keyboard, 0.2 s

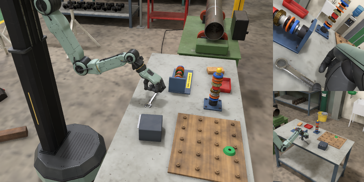R 92 866 1260, 4 100 -1, 91 -4 -42, 18, tips 22 29 128, 23 79 129, 8 52 89, -13 48 79. Base. Camera 894, -1 56 83, 100 2 0

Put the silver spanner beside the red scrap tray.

> a1 f5 s2 x3 thumb 1 5 -1 index 1 -4 -1 middle 0 1 -2 ring 0 1 -1
